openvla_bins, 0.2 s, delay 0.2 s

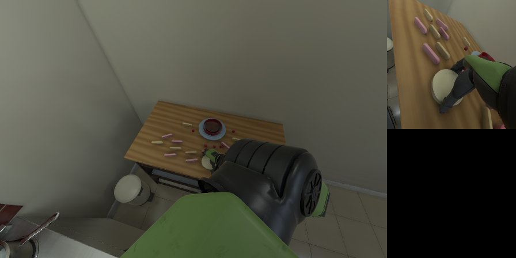R 101 205 819, 0 58 82, -48 -72 51, 96, tips 14 -11 123, 24 103 125, 6 103 125, -10 43 56. Base. Camera 1689, 0 -58 -82

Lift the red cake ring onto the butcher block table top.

128 122 122 128 128 128 255 129 127 128 128 129 128 128 128 128 128 127 131 128 128 128
